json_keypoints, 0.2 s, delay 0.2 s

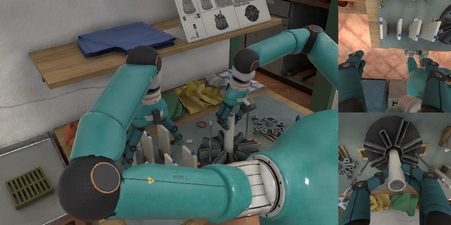R 408 -20 154, 17 4 -98, 0 100 5, 23, tips 0 -20 145, 12 21 147, -12 20 146. L 301 320 263, 0 0 -100, 0 -100 0, 126, tips 0 75 145, 12 -74 147, -12 -74 147. Base. Camera -257 574 753, 74 -41 -53, -51 -86 -6
{"right": {"points": [387.6, -25.2, 271.7, 408.1, -41.2, 152.6, 408.2, 1.7, 154.6], "thumb": [0.0, -19.6, 145.2], "index": [11.5, 21.1, 146.5], "middle": [-11.5, 20.0, 146.4]}, "left": {"points": [301.3, 319.9, 383.3, 301.3, 246.9, 263.3, 301.3, 393.0, 263.4], "thumb": [0.0, 75.1, 145.5], "index": [11.5, -74.1, 146.5], "middle": [-11.5, -74.1, 146.5]}, "base": [0.0, 0.0, 0.000]}

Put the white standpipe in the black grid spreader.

{"right": {"points": [387.2, -25.5, 259.5, 407.7, -34.2, 140.8, 407.7, -6.1, 142.0], "thumb": [0.0, -4.8, 139.8], "index": [11.5, 7.3, 141.7], "middle": [-11.5, 8.6, 142.4]}, "left": {"points": [301.2, 319.9, 383.4, 301.2, 246.9, 263.4, 301.2, 393.0, 263.4]}}
